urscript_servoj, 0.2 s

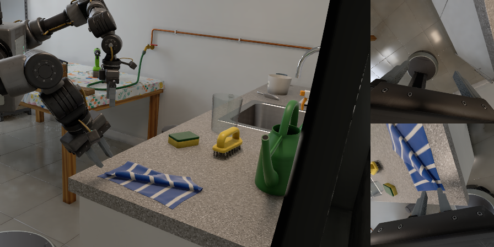R joints 122 102 -104 118 -76 10 -13, 391 -532 60, 47 28 -84, -70 -46 -55, 26. L joints 119 -10 -104 90 -71 28 -169, 450 -71 99, 0 0 -100, 0 -100 0, 110. Torso joints 682. Camera 324 -1377 437, 30 90 -30, 95 -29 9
servoj([2.1350, 1.7724, -1.8225, 2.0566, -1.3228, 0.1760, -0.2265]) # right
rq_move(195) # right
servoj([2.0740, -0.1763, -1.8148, 1.5666, -1.2328, 0.4966, -2.9446]) # left
rq_move(0) # left
set_torso([0.682])

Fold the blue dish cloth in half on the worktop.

servoj([2.1081, 1.6209, -1.7967, 1.9664, -1.3791, 0.1842, -0.2948]) # right
servoj([2.0747, -0.1767, -1.8150, 1.5652, -1.2331, 0.4976, -2.9457]) # left
